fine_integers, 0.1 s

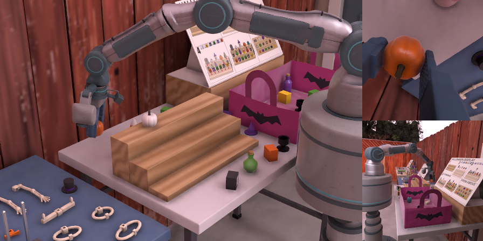R 734 349 74, 16 7 -98, -43 90 0, 48. Base. Camera -425 1415 861, 54 -72 -43, -80 -60 -1
73393,34877,7394,-6491,28991,544,4829,0,0,0

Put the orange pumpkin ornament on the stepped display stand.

73427,34813,7904,-6495,29009,534,3660,12,19,1
